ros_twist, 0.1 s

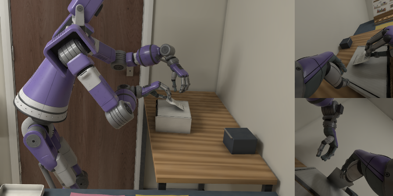R 505 11 139, 84 -10 -53, 54 2 84, 0, tips 15 41 124, 20 52 125, 4 51 125, -12 48 121. L 579 105 143, -3 -13 -99, -63 77 -8, 22, tips 15 -28 124, 21 -65 125, 4 -66 126, -12 -66 122. Base. Camera 111 -1710 748, 16 93 -33, 99 -15 6

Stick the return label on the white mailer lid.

right_twist: {linear: {x: -0.015, y: 0.002, z: -0.040}, angular: {x: 0.00, y: 0.00, z: 0.00}}
right_gripper: {position: 0.000}
right_thumb: {thumb_x: 0.000, thumb_y: 0.000, thumb_z: 0.000}
right_index: {index_x: 0.001, index_y: -0.010, index_z: 0.000}
right_middle: {middle_x: 0.000, middle_y: 0.000, middle_z: 0.000}
right_ring: {ring_x: 0.000, ring_y: -0.011, ring_z: -0.009}
left_twist: {linear: {x: 0.008, y: -0.039, z: -0.014}, angular: {x: 0.13, y: -0.08, z: -0.34}}
left_gripper: {position: 0.022}
left_thumb: {thumb_x: 0.000, thumb_y: 0.000, thumb_z: 0.000}
left_index: {index_x: 0.000, index_y: 0.000, index_z: 0.000}
left_middle: {middle_x: 0.000, middle_y: 0.000, middle_z: 0.000}
left_ring: {ring_x: 0.000, ring_y: 0.000, ring_z: 0.000}
cmd_vel: {linear: {x: 0.000, y: 0.000}, angular: {z: 0.00}}
